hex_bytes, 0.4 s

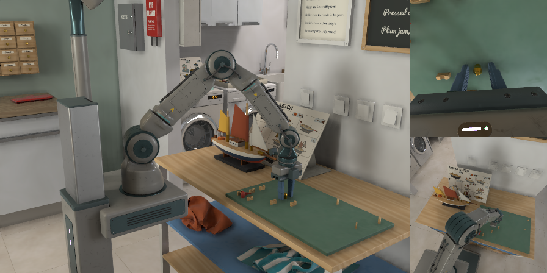R 296 644 1431, 1 100 0, 84 -1 55, 36. Camera 671, 0 28 96, 100 0 0

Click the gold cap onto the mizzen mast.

800800804800800800FFD
